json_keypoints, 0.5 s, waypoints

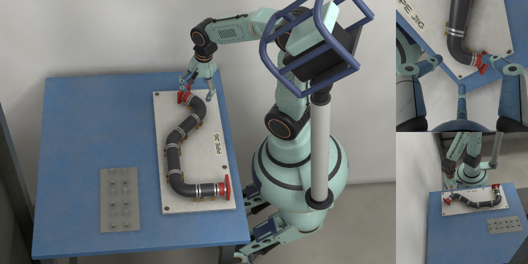R 223 -190 980, 3 -3 -100, 47 -88 4, 83, tips 0 -49 147, 43 25 147, -43 25 147. Camera 437 1238 2453, -10 -64 -76, -99 11 4
{"arm": {"points": [218.9, -187.0, 1099.7, 198.4, -144.8, 977.9, 247.1, -235.4, 981.8], "thumb": [0.0, -49.4, 146.7], "index": [43.1, 25.1, 146.8], "middle": [-42.5, 24.5, 146.8]}}

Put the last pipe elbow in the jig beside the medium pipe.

{"arm": {"points": [234.9, -200.3, 1115.9, 214.3, -157.8, 994.0, 263.2, -248.9, 997.9], "thumb": [0.0, -50.1, 146.5], "index": [43.5, 25.3, 146.9], "middle": [-42.9, 24.6, 146.8]}}
